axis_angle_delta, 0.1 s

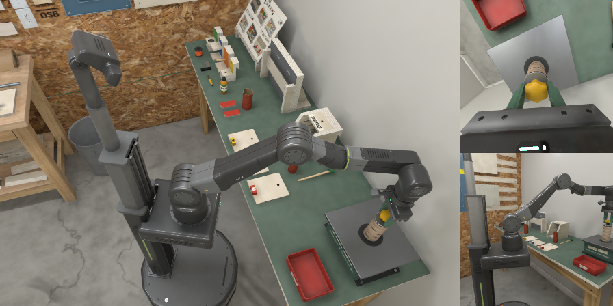R 767 -24 269, 0 0 -100, -14 99 0, 43. Base. Camera 288 -621 1288, -7 61 -79, 99 13 2

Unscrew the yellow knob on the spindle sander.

position: 0.0 0.0 0.1; rotation: 0.00 0.00 1.00 26.0; gripper: 3.5
base: 0.0 0.0 0.0
